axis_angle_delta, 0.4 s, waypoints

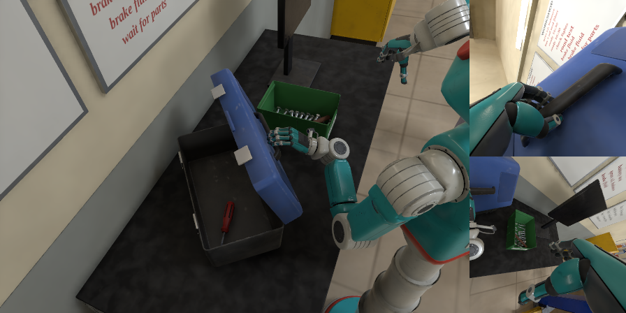R 251 40 1432, 0 0 -100, 100 0 0, 63, tips 10 -8 81, 14 69 82, 3 70 83, -8 70 80, -19 69 68. L 333 277 1248, 42 88 -23, -2 -24 -97, 14, tips 10 -18 81, 14 -43 82, 3 -41 82, -8 -42 80, -18 -43 72. Camera -214 512 1902, 62 -15 -77, -34 -93 -9

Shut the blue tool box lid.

right position: 0.1 0.2 0.0
left position: 0.5 4.1 0.0; rotation: -1.00 0.06 0.00 18.0; gripper: 0.0; thumb: 0.5 -2.7 -1.4; index: -0.1 1.9 -0.8; middle: 0.0 0.7 -0.4; ring: 0.0 0.2 0.0; little: 0.1 0.2 0.0
